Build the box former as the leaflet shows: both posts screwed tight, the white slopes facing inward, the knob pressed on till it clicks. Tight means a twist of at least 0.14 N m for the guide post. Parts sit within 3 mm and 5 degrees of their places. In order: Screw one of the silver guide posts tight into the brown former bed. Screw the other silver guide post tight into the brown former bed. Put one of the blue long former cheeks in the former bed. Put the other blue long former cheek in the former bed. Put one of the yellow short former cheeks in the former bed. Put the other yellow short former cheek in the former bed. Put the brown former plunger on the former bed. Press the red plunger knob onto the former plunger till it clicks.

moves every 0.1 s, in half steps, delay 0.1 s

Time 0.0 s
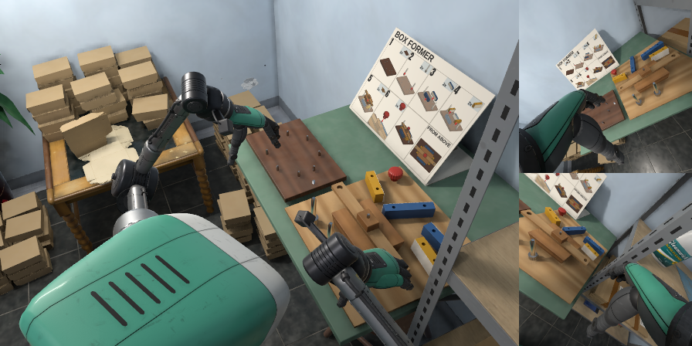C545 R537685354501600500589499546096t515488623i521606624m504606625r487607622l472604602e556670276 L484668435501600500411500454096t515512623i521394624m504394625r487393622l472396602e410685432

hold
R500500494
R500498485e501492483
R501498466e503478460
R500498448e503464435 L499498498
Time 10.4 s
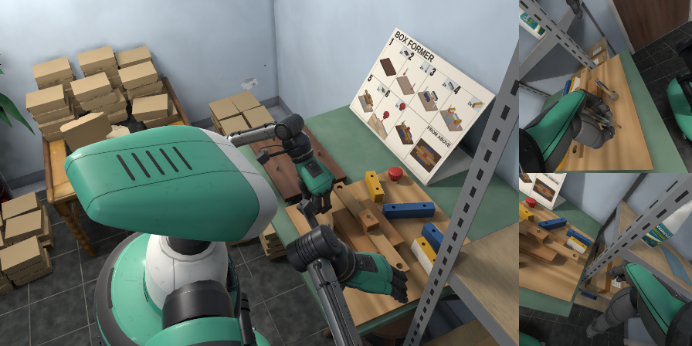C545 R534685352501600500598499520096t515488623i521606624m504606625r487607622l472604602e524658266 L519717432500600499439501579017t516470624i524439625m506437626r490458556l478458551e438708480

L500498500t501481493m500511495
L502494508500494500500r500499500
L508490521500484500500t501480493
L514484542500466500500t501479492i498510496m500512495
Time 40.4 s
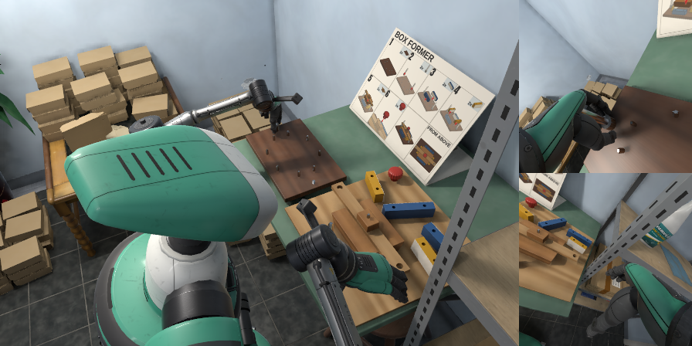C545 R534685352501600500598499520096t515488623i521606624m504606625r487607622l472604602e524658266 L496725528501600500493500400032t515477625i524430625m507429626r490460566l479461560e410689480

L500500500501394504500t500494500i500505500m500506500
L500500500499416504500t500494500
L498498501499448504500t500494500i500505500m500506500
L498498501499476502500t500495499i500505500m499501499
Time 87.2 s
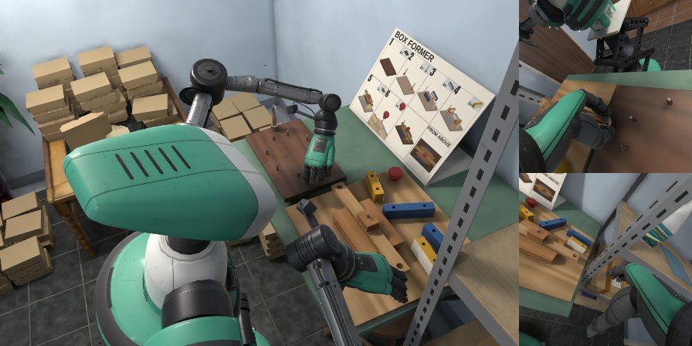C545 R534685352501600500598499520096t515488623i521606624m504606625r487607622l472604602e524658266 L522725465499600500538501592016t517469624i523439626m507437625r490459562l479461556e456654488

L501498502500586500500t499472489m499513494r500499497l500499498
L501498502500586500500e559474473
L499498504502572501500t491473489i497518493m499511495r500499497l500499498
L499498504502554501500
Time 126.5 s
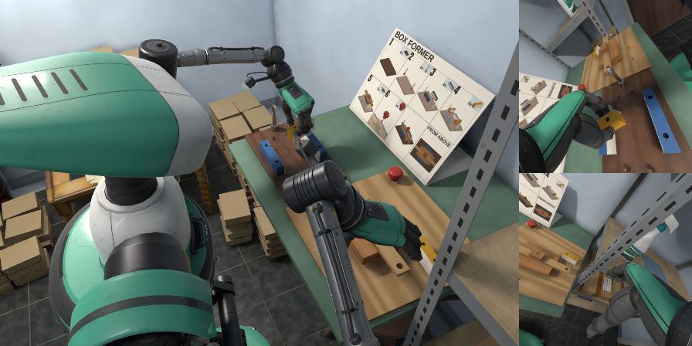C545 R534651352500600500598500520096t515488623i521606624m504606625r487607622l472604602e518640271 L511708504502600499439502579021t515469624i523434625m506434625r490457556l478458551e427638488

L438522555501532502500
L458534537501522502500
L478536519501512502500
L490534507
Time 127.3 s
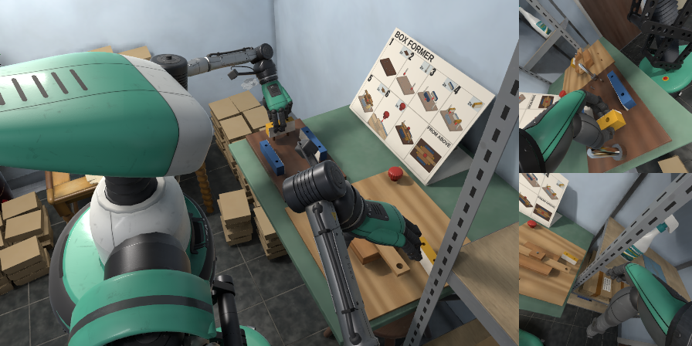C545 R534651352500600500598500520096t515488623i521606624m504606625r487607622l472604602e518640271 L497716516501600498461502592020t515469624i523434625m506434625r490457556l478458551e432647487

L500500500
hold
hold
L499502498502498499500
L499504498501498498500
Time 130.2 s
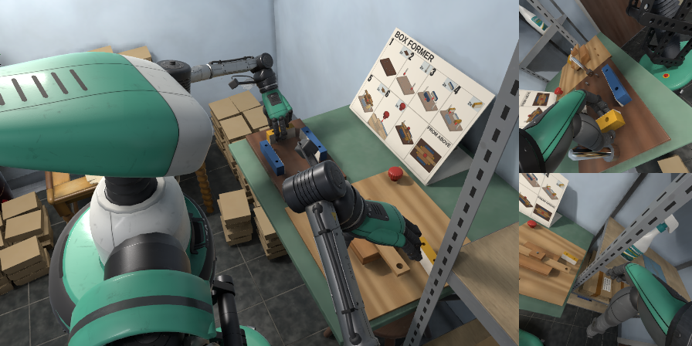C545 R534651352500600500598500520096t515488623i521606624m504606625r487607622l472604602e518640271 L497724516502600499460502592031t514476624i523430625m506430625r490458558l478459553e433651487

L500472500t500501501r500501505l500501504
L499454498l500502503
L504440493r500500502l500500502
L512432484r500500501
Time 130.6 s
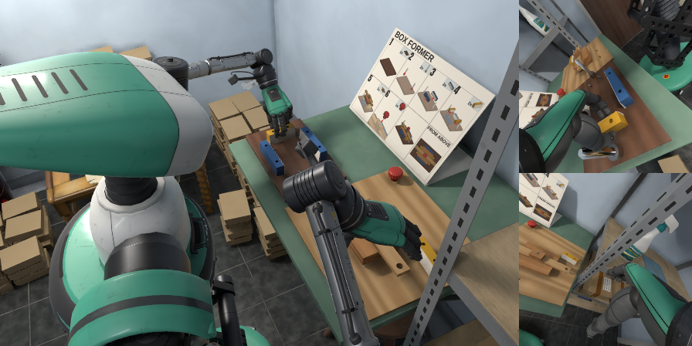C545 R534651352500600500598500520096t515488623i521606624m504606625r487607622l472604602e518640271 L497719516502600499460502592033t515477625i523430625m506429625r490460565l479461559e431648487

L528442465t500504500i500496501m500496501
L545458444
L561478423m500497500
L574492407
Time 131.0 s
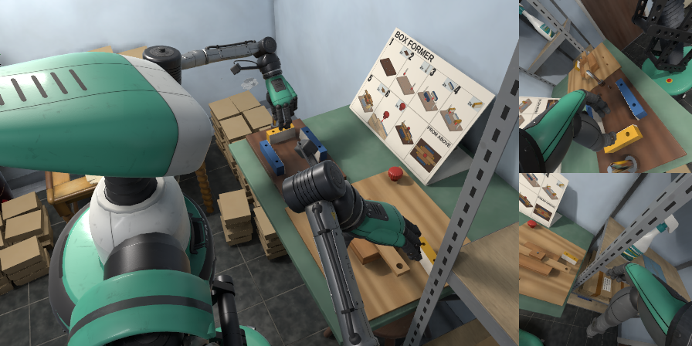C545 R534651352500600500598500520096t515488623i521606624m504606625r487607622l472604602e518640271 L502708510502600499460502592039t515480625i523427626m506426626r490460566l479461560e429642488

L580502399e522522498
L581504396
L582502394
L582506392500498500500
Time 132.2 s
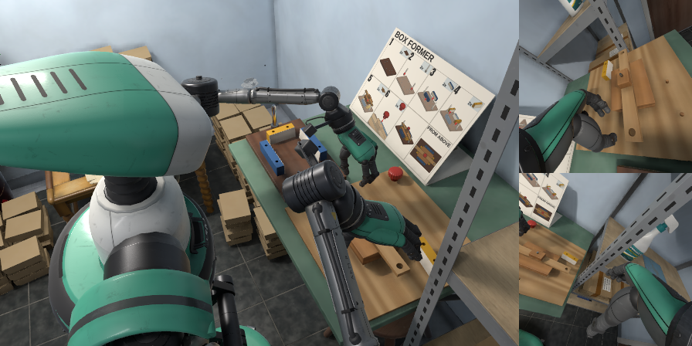C545 R534651352500600500598500520096t515488623i521606624m504606625r487607622l472604602e518640271 L550710447500600500424500566041t515481625i523426626m506425625r490460566l479461560e451661481

L584506391501428498500
L584510391501426498500e594538426
L581516396499428498500
L577524404500432500500
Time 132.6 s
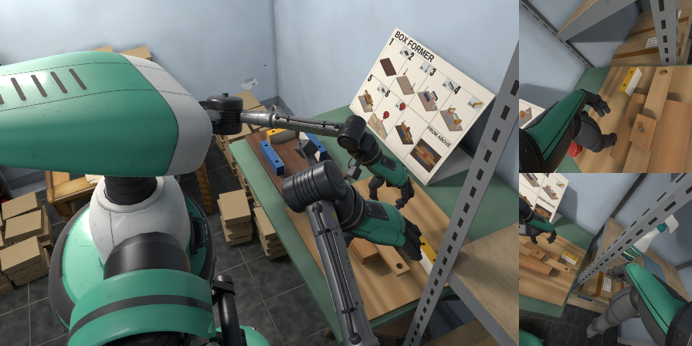C545 R534651352500600500598500520096t515488623i521606624m504606625r487607622l472604602e518640271 L567711426500600500402500522041t515481625i523426626m506425625r490460566l479461560e468669469

L566530417500440500500
L553532435502452499500
L534532457502468499500
L517526479502482499500
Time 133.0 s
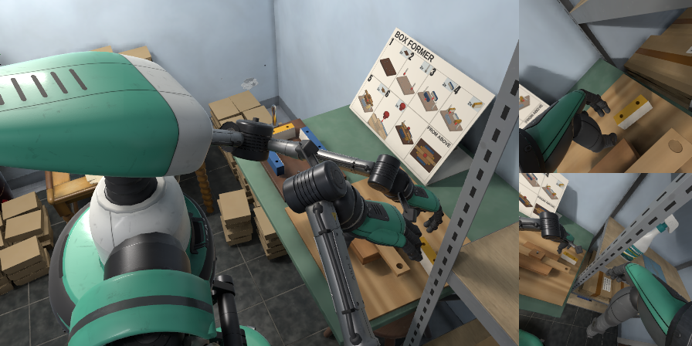C545 R534651352500600500598500520096t515488623i521606624m504606625r487607622l472604602e518640271 L580716408500600498402500481041t515481625i523426626m506425625r490460566l479461560e484674449

L505518495
hold
hold
hold
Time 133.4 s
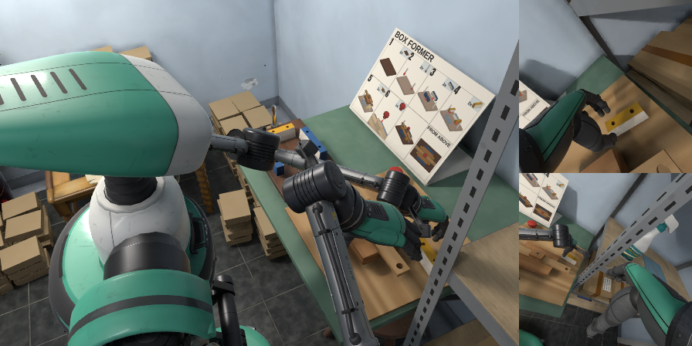C545 R534651352500600500598500520096t515488623i521606624m504606625r487607622l472604602e518640271 L583719405500600499404500473041t515481625i523426626m506425625r490460566l479461560e486675444

hold
hold
L498506501
L498514501
L501526502
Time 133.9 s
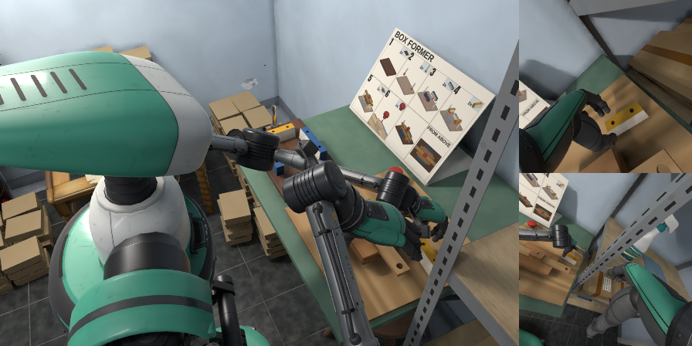C545 R534651352500600500598500520096t515488623i521606624m504606625r487607622l472604602e518640271 L583720405500600499404500473041t515481625i523426626m506425625r490460566l479461560e486675444

L501532502
L500530500
L498520501
L500508500
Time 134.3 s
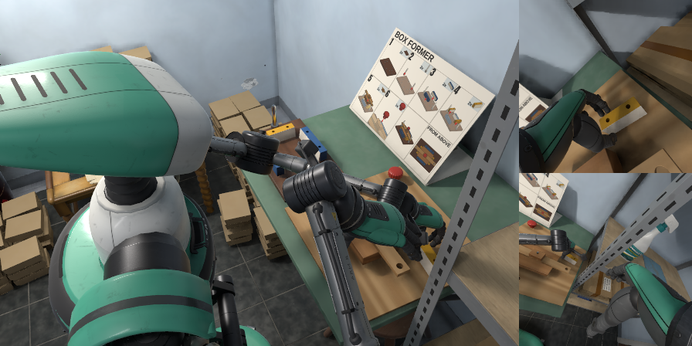C545 R534651352500600500598500520096t515488623i521606624m504606625r487607622l472604602e518640271 L583726405500600499404500473041t515481625i523426626m506425625r490460566l479461560e485677443

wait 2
Lt500495499i500504499m500502500
L500500500t500493499i500507499m500508500
Lt500494500m500511500
Li500504500m500505500
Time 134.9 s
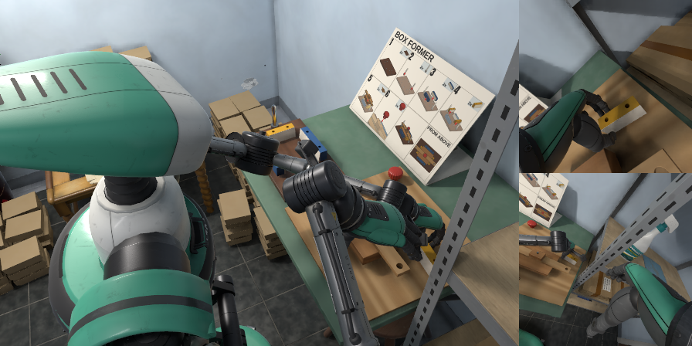C545 R534651352500600500598500520096t515488623i521606624m504606625r487607622l472604602e518640271 L583727406500600499404500473034t515477624i523429625m506428625r490460566l479461560e485677443

Lt500497500i500503500m500505500
Lt500496500i500504500
Lt500495500
Lt501490497i500503499m500504498r500500499l500500499
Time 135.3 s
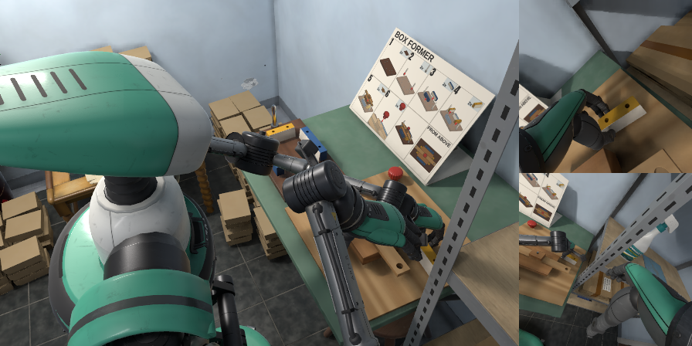C545 R534651352500600500598500520096t515488623i521606624m504606625r487607622l472604602e518640271 L583727406500600499404500473024t515474625i523435625m506435626r490460566l479461560e485677443

Lt502479493i499508497m500509495r500500497l500500497
L500490500t503473490i499511496m499513494
L500478500r500500497l501500497
L500462500t503473490i498513496m499514494r500500497l501499498
L499456498l501499498e507484510
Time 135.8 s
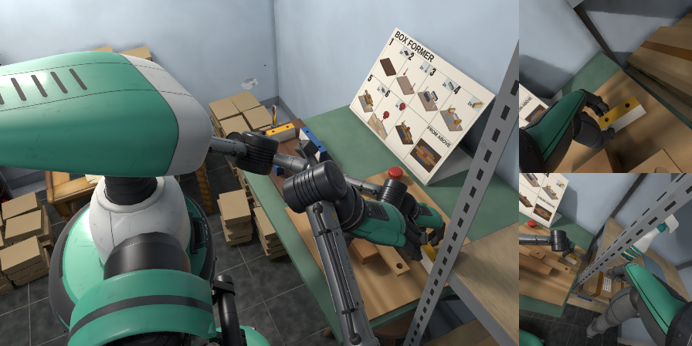C545 R534651352500600500598500520096t515488623i521606624m504606625r487607622l472604602e518640271 L583725406500600499404500473021t515471624i524435625m506436625r490460563l479461557e485677443

L500460500t502474490r500500497l500500498
L500470500t502475491i499512496m500512495l500500498
Lt502477492i499511497r500499497l500500498
L500492500t502478493m499511496l500499498
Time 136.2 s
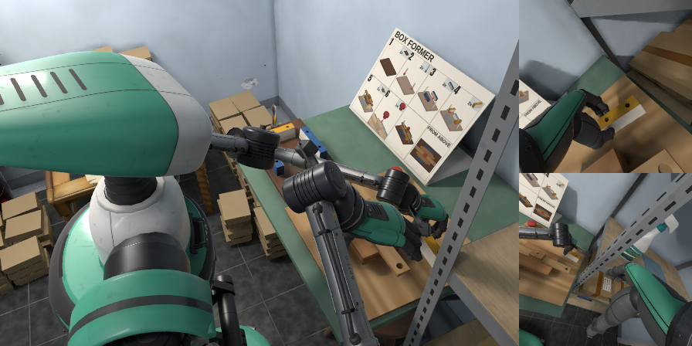C545 R534651352500600500598500520096t515488623i521606624m504606625r487607622l472604602e518640271 L583718405500600499404500473021t515471624i523435625m506436625r490460559l479460554e486674445

Lt502479493i499510497m499511496
Lt502480493m499510496r499499499l500499499
Lt501481494i499509497l500499499
L498496501t501482494r500499499
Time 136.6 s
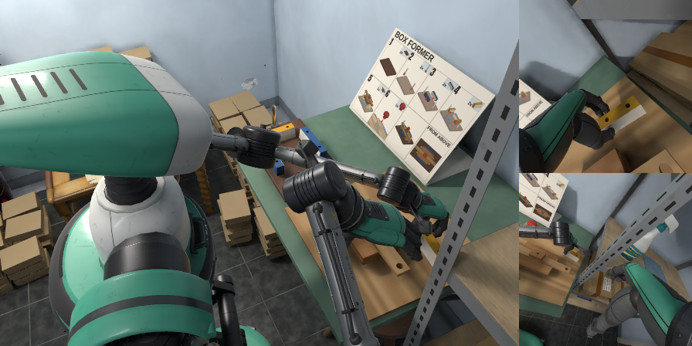C545 R534651352500600500598500520096t515488623i521606624m504606625r487607622l472604602e518640271 L583717405500600499404500473021t515471624i524435625m506436625r490459557l479459552e487674445

L497490503500502500500r500499499
L489476513500508500500
L477462527500516500500t502480493r500499499
L460450549498526501500t502478493i498510497m500511496
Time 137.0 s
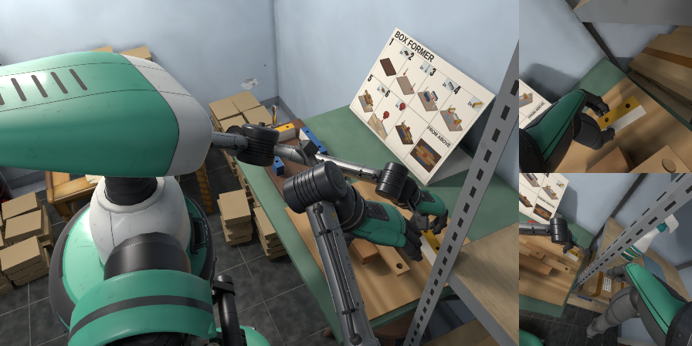C545 R534651352500600500598500520096t515488623i521606624m504606625r487607622l472604602e518640271 L582714407500600499403500477021t515471624i524435625m506436625r490458556l478458551e486674446

L445442569498538501500t502477492
L434438585498546501500i499511497
L428438591498552501500
L425444594498556501500e415452590
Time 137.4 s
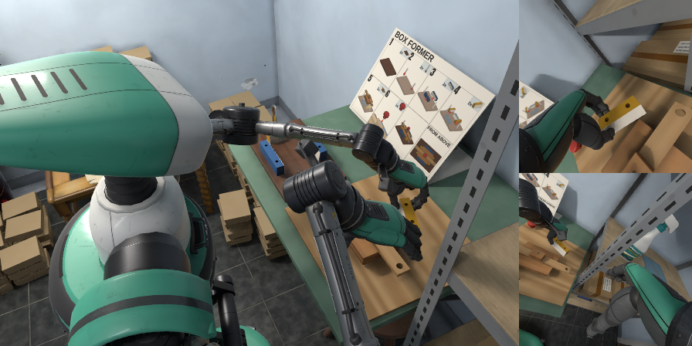C545 R534651352500600500598500520096t515488623i521606624m504606625r487607622l472604602e518640271 L570702421500600499400500503021t515471624i523435625m507436625r490457556l478458551e475670462

L423450596496556501500
L422458601497558503500t502479493i498510497
L423468603497560503500
L423476603499560502500
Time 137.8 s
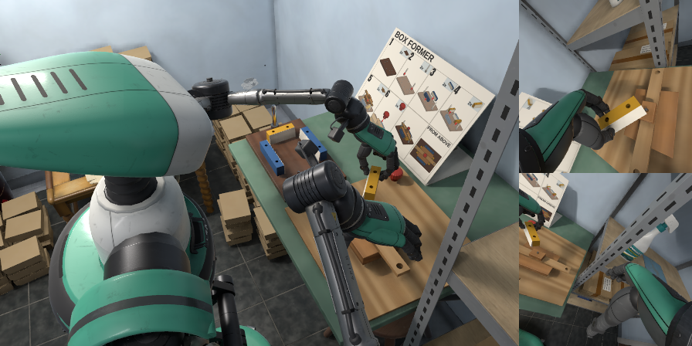C545 R534651352500600500598500520096t515488623i521606624m504606625r487607622l472604602e518640271 L555693440499600498409500541021t515471624i523435625m507436625r490457556l478458551e458661479

L421482603496560501500
L419488604497560503500t502480494i499509497m499510496
L421494603497560503500
L427512595499556502500
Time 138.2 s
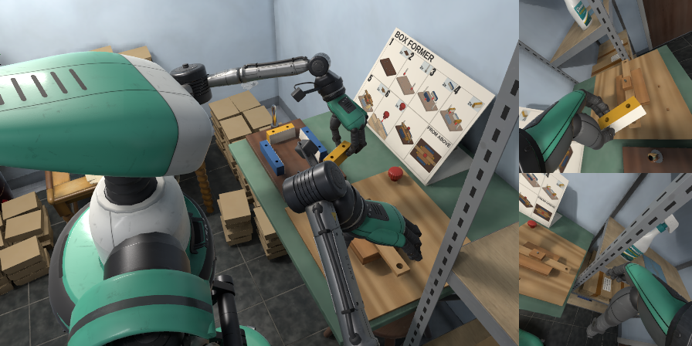C545 R534651352500600500598500520096t515488623i521606624m504606625r487607622l472604602e518640271 L539690460498600498433500574021t515471624i523435625m506436625r490457556l478458551e445653485

L434534583499548502500
L448560566499538502500
L463580548499528502500
L477590529499518502500
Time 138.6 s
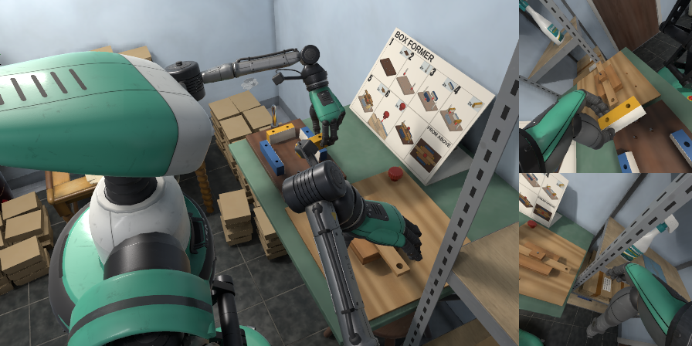C545 R534651352500600500598500520096t515488623i521606624m504606625r487607622l472604602e518640271 L528698476497600498459501591021t515471624i523435625m506436625r490457556l478458551e441652486

L487584514
L493566506
L496546501502502499500
L498528501
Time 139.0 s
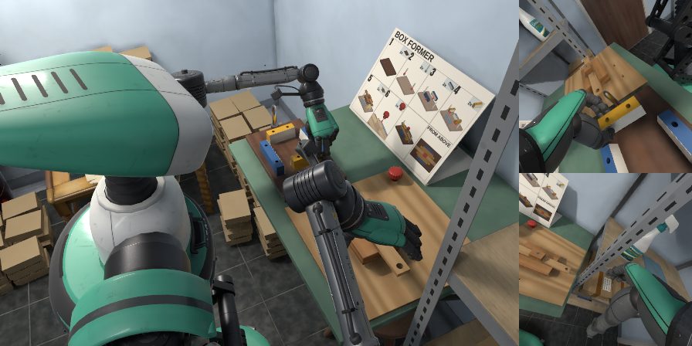C545 R534651352500600500598500520096t515488623i521606624m504606625r487607622l472604602e518640271 L525714479496600497464501593021t515471624i523435625m506436625r490457556l478458551e442657484

L500516500
L500508500
hold
hold
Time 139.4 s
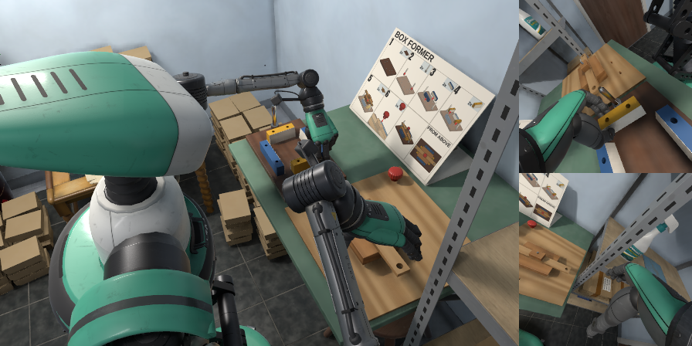C545 R534651352500600500598500520096t515488623i521606624m504606625r487607622l472604602e518640271 L525717479496600498465501594021t515471624i523435625m506436625r490457556l478458551e442659484

hold
L500498500501500502500
L500500500499498504500
L500504500
L500506500
L500512500
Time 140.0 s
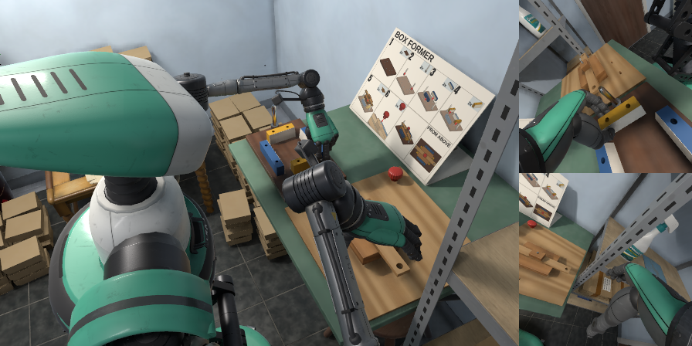C545 R534651352500600500598500520096t515488623i521606624m504606625r487607622l472604602e518640271 L525717479494600498464500593021t515471624i523435625m506436625r490457556l478458551e443659483

L500518500e504500499
L500522500
L500522500
L499518498
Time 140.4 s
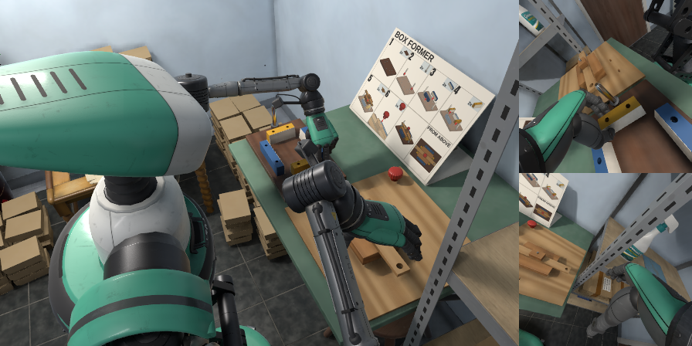C545 R534651352500600500598500520096t515488623i521606624m504606625r487607622l472604602e518640271 L525721479494600498464500593021t515471624i523435625m506436625r490457556l478458551e444659483

L498512501
hold
L500502500
hold
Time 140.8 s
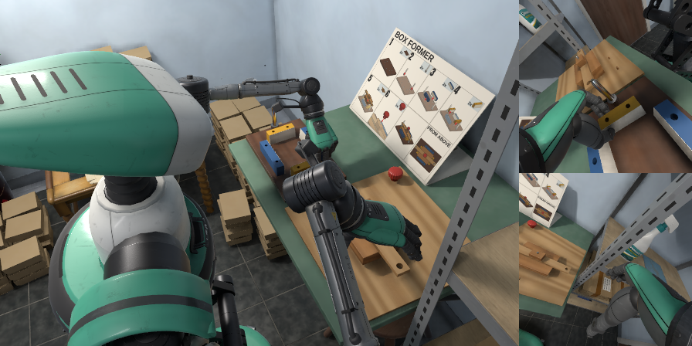C545 R534651352500600500598500520096t515488623i521606624m504606625r487607622l472604602e518640271 L525724479494600498464500593021t515471624i523435625m506436625r490457556l478458551e444661483

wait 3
Lt501485495i499507498m500508497
Lt500495499i500502499m500503499
Lt500501500i500499500m500499500
L500498500t500501500i500499500
Lt500501500i500498500m500498500
Lt500502500i500498500m500498500
Lt500503500i500497500m500496500
Li500498500m500497500
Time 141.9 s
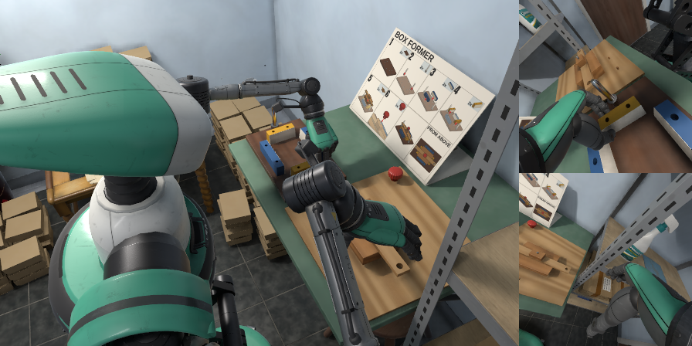C545 R534651352500600500598500520096t515488623i521606624m504606625r487607622l472604602e518640271 L525723479494600498464500593026t515474624i523433625m506434625r490457556l478458551e444661483

Lt500502500r500502503l500500502
Li500499500m500499500r500502506l501502505
Lm500499500r500501505l500501503
Lr500500503l501502505
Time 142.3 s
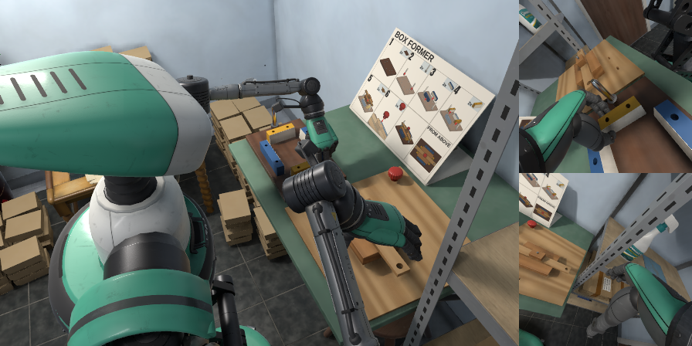C545 R534651352500600500598500520096t515488623i521606624m504606625r487607622l472604602e518640271 L525723479494600498464500593031t515477624i523430625m506430625r490459559l478459553e444661483

Lr500500502l500501504
L498492501r500500502
L500482500r500500502
L500464500r500500502l500500501
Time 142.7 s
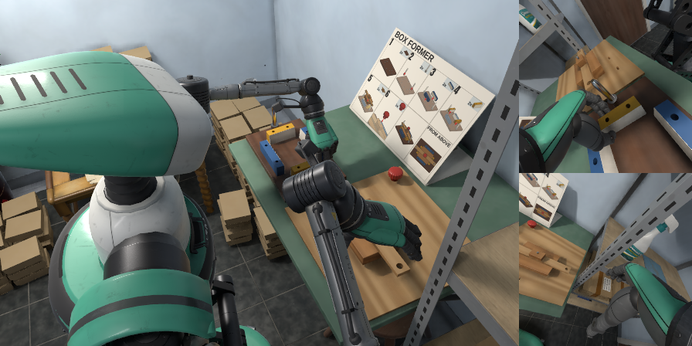C545 R534651352500600500598500520096t515488623i521606624m504606625r487607622l472604602e518640271 L525723479494600498464500593032t515477624i523430625m506429625r490459563l479461558e444660483

L501448496r500500502
L505432488500494500500
L511426478500484500500r500501501
L520430459500468500500r500501501
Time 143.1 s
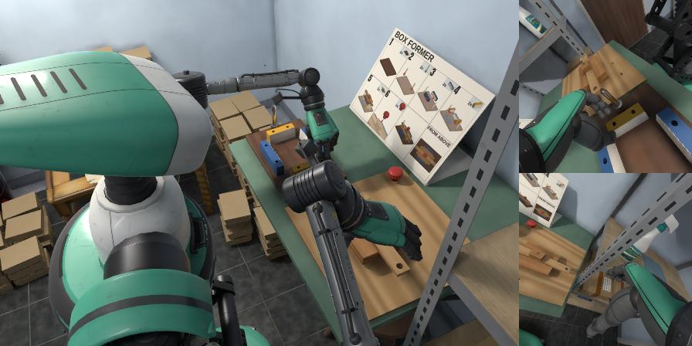C545 R534651352500600500598500520096t515488623i521606624m504606625r487607622l472604602e518640271 L525714478494600498463500593032t515477624i523430625m506429625r490459565l478461559e442657484

L528442438502452499500t500504500i500496500m500497500
L536460415502436499500t500509500i500491500m500491500
L542474399501424498500
L545488392501420498500
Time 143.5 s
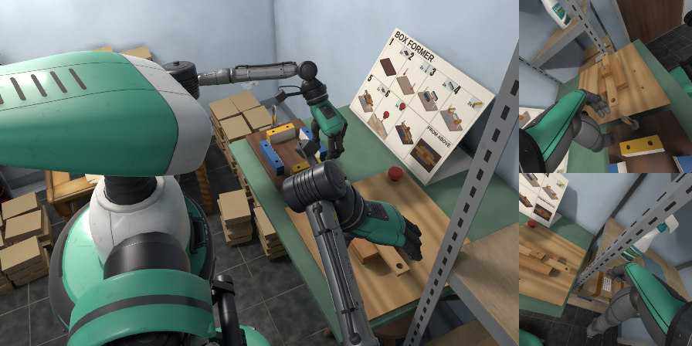C545 R534651352500600500598500520096t515488623i521606624m504606625r487607622l472604602e518640271 L531702467495600498437498577040t515480624i523426625m506426625r490460566l478461559e437651486

L545498392501420498500
L544504390501420498500
L547506387503418495500e566580467
L550510388505418496500
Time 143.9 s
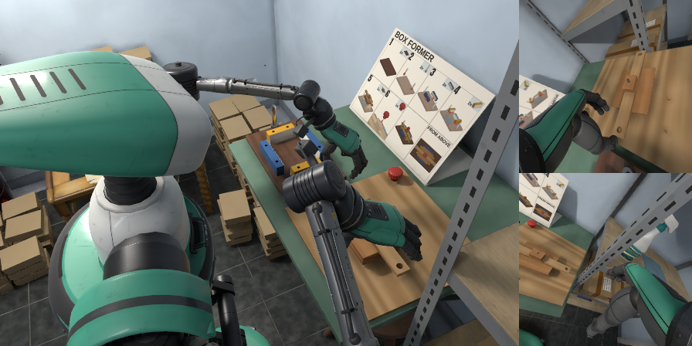C545 R534651352500600500598500520096t515488623i521606624m504606625r487607622l472604602e518640271 L539701446497600497405498532050t515486624i523421625m506421625r490460566l478461559e439654485

L549516393503418497500
L543518407503430497500
L533524426504446499500
L520522453504464501500
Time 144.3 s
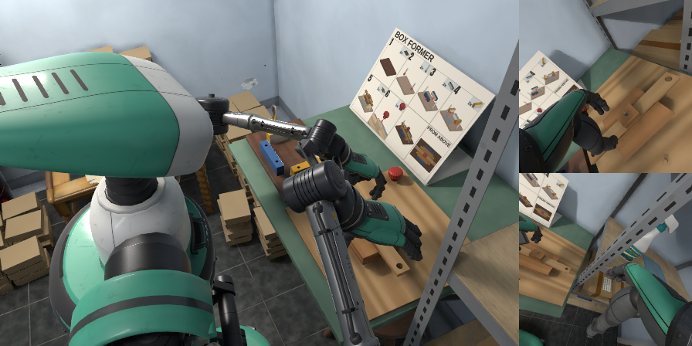C545 R534651352500600500598500520096t515488623i521606624m504606625r487607622l472604602e518640271 L547703427499600497401499484050t515486624i523421625m506420625r490460566l479461559e458672473

L510520476504480499500
L504514493502492499500
L499508498
hold
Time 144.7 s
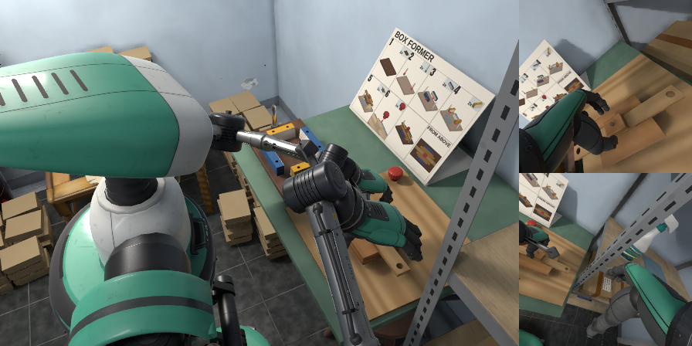C545 R534651352500600500598500520096t515488623i521606624m504606625r487607622l472604602e518640271 L551708419500600499407500462050t515486624i523421625m506420625r490460566l479461559e465677465

hold
hold
L500506500
L500514500
L500528500
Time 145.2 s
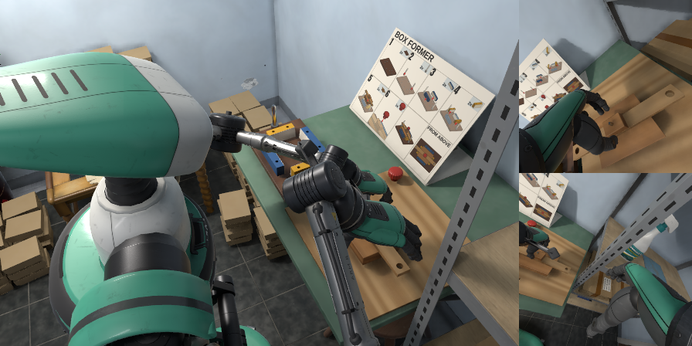C545 R534651352500600500598500520096t515488623i521606624m504606625r487607622l472604602e518640271 L551709418500600499407500463050t515486624i523421625m506420625r490460566l479461559e465678465

L500534500
L500532500
L500520500
L500508500
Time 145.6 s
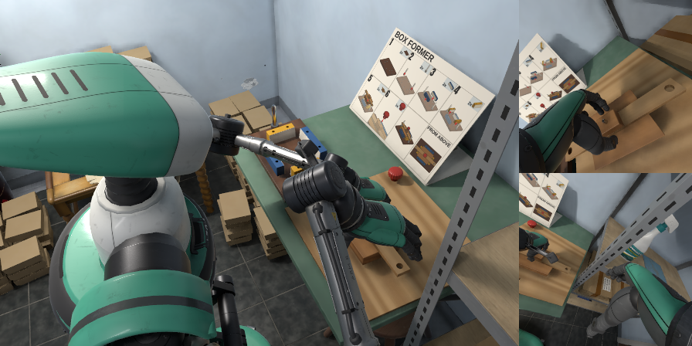C545 R534651352500600500598500520096t515488623i521606624m504606625r487607622l472604602e518640271 L551715419500600499407500463050t515486624i523421625m506420625r490460566l479461559e463679464

L500502500
hold
Lt500494500i500505500m500505500
Lt500488500i500511500m500511500
L498500501t500488500i500511500m500512500
